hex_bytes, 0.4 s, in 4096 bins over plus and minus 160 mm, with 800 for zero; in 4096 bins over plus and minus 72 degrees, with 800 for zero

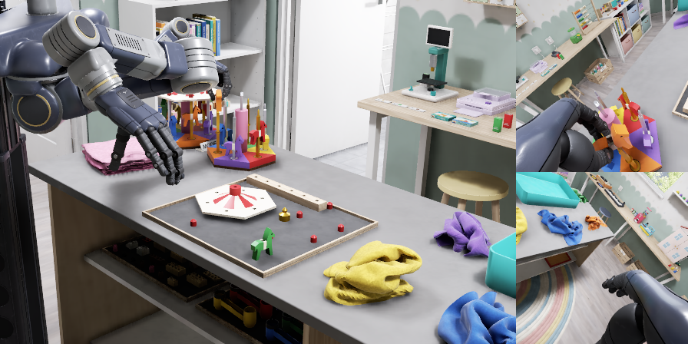R -175 430 1148, 1 100 0, 93 -2 -37, 96, tips 15 -12 123, 21 106 124, 4 106 125, -13 107 122, -28 104 102. L -114 605 2276, 7 98 -20, -97 2 -25, 11, tips 14 -34 124, 23 -59 126, 6 -60 125, -10 -43 56, -22 -42 51. Base. Camera 816, 1 35 94, 100 -2 0

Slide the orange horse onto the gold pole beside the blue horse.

800800800800800800000800800800800800800800800800800800800800800800786805A3E800800800FFF800800800800800800800800800800800800800800800800800800
